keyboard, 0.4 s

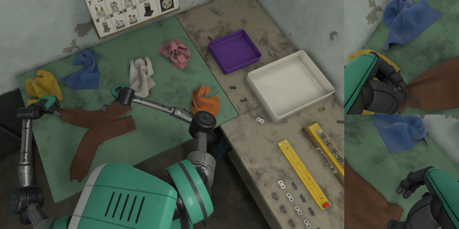R -259 1174 574, 0 100 0, -56 0 83, 46, tips 14 16 124, 24 77 125, 7 77 126, -10 40 66, -21 39 59. L -552 1169 520, 0 100 0, -6 0 -100, 0, tips 16 -45 122, 16 -59 125, 3 -48 120, -10 -43 56, -22 -42 51. Base. Camera 2042, 0 92 39, 100 0 0

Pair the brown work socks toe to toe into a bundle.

R> d5 f22 w3 e2
